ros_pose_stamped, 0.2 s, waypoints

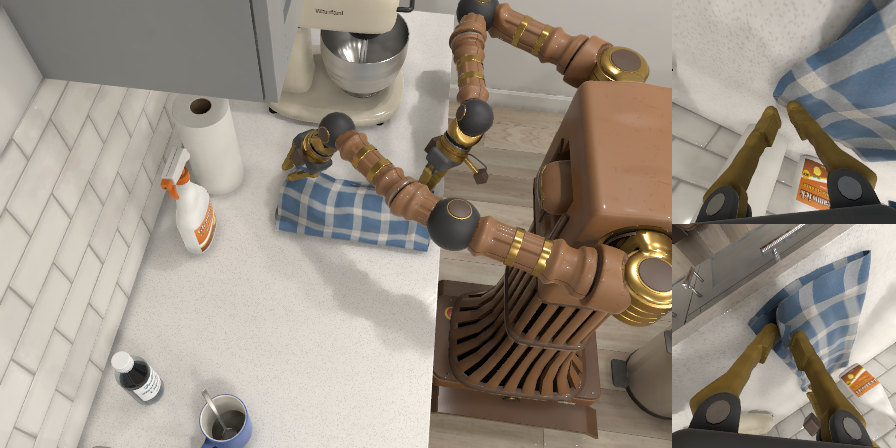R 400 -30 31, 37 30 -88, 57 68 47, 18. L 691 -46 30, 50 -10 -86, -58 70 -42, 10. Camera 487 723 1118, 7 -51 -86, -99 -14 0
right_pose: {position: {x: 0.3995, y: -0.0301, z: 0.0308}, orientation: {x: 0.341, y: 0.908, z: 0.212, w: 0.122}}
right_gripper: {position: 0.0176}
left_pose: {position: {x: 0.6912, y: -0.0463, z: 0.0296}, orientation: {x: -0.357, y: 0.896, z: -0.146, w: 0.219}}
left_gripper: {position: 0.0103}

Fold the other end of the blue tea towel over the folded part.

right_pose: {position: {x: 0.3914, y: -0.0392, z: 0.0337}, orientation: {x: 0.341, y: 0.908, z: 0.211, w: 0.123}}
left_pose: {position: {x: 0.6899, y: -0.0455, z: 0.0390}, orientation: {x: -0.357, y: 0.896, z: -0.146, w: 0.219}}
